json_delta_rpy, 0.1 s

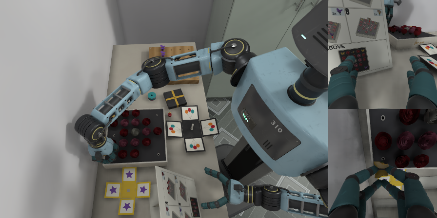R 591 -183 874, 2 7 -100, -94 34 0, 9, tips 19 -14 130, 19 12 130, -19 3 131, -19 -7 131. L 275 64 815, 80 -54 -26, -56 -83 0, 112, tips 19 66 131, 19 -66 131, -19 -66 131, -19 66 131. Base. Camera 483 142 1642, -20 -49 -85, -92 39 -1

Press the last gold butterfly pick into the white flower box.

{"right": {"position": {"x": -0.4, "y": -0.7, "z": -0.8}, "grip": 0.00}}
